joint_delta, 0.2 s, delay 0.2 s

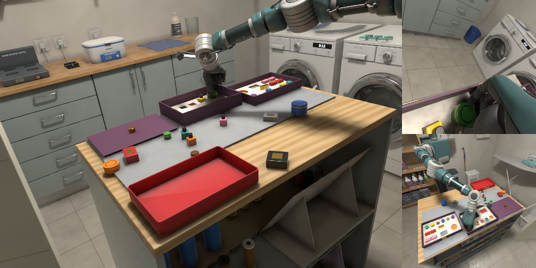R joints 85 18 -118 32 -106 72 -81, 736 -308 44, 0 1 -100, 26 -96 -1, 22, tips 16 21 124, 15 71 125, 6 45 63, -10 43 56, -22 41 51. Torso joints 726. Base. Camera 159 695 449, 49 -75 -45, -86 -50 -10

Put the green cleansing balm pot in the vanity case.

R499499500497500499499505t500496500i500504500m500500500r500500500l500500500 B500500500
